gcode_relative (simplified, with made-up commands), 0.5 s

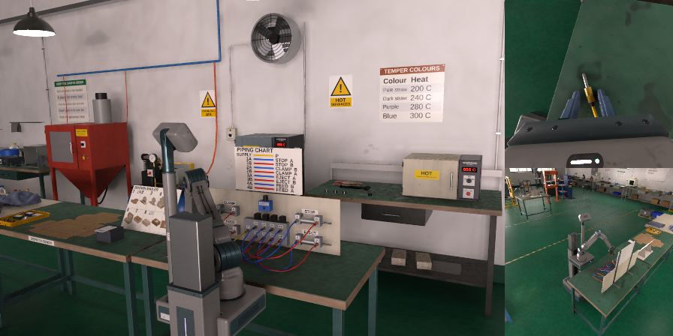R 321 503 835, -16 48 -86, 95 31 0, 33. Base. Camera -1289 -938 1625, 85 50 -16, 50 -86 -3

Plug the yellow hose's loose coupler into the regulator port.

G91 G1 X1.3 Y-0.4 Z10.4 A0.0 B0.0 C0.0 S0.4
